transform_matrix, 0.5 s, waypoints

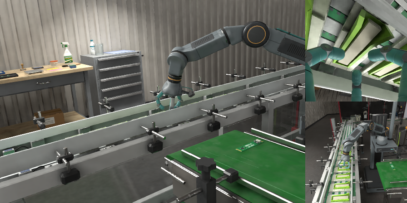R 567 -509 5, 10 -25 -96, 99 3 10, 42, tips 0 -29 134, 24 16 133, -24 15 133. Camera 1296 512 409, -52 -81 -27, -83 55 -7
matrix: -0.003 0.995 0.103 0.567 0.969 0.028 -0.247 -0.509 -0.249 0.099 -0.963 0.005; gripper: 0.042; thumb: 0.000 -0.029 0.134; index: 0.024 0.016 0.133; middle: -0.024 0.015 0.133

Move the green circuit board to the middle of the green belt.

matrix: -0.003 0.995 0.103 0.565 0.968 0.029 -0.247 -0.499 -0.249 0.099 -0.963 0.058; gripper: 0.043; thumb: 0.000 -0.030 0.133; index: 0.025 0.015 0.133; middle: -0.025 0.016 0.133
